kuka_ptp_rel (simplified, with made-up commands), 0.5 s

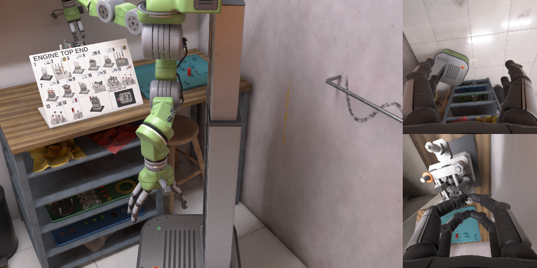R joints 39 52 28 26 48 -143 84, 519 -599 1027, -15 -6 -99, 35 -94 1, 3, tips 19 -11 145, 18 9 146, -18 5 145, -18 -5 145. L joints 87 -64 96 75 129 136 -117, 97 467 924, 0 0 -100, 93 37 0, 126, tips 18 74 147, 18 -74 147, -18 -74 147, -18 74 147. Torso joints 733. Base. Camera 22 1412 1782, -4 -84 -54, -100 3 2

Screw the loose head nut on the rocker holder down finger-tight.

R: PTP_REL {A1 0.87, A2 4.19, A3 1.45, A4 -10.40, A5 1.50, A6 3.05, A7 25.93}
R: GRIP(0.0)
R: SET_thumb({thumb_x 0.3, thumb_y 1.2, thumb_z -1.0})
R: SET_index({index_x -1.0, index_y 0.1, index_z 1.0})
L: PTP_REL {A1 0.12, A2 0.34, A3 0.10, A4 -0.47, A5 -0.02, A6 0.08, A7 -0.17}
SET_base({forward -0.1, left -0.2, turn_left -0.05})
